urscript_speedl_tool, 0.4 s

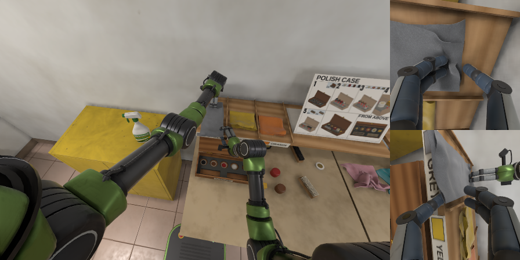R 144 655 462, -31 34 89, 5 -93 37, 31, tips 0 -25 145, 12 23 147, -12 23 147. L 114 662 699, 1 100 7, 15 -7 99, 26, tips 0 22 145, 12 -21 147, -12 -21 147. Base. Camera 1811, 0 80 59, 100 0 0

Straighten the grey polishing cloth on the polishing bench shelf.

speedl(in_tool([0.000, -0.020, 0.000, 0.00, 0.00, 0.00]), a=5) # right
rq_move(222) # right
set_thumb([0.000, 0.015, 0.000]) # right
set_index([0.000, -0.014, 0.000]) # right
set_middle([0.000, -0.014, 0.000]) # right
speedl(in_tool([0.000, 0.000, 0.000, 0.00, 0.00, 0.00]), a=5) # left
rq_move(198) # left
set_thumb([0.000, 0.000, 0.000]) # left
set_index([0.000, 0.000, 0.000]) # left
set_middle([0.000, 0.000, 0.000]) # left
set_base([0.000, 0.000, 0.000])
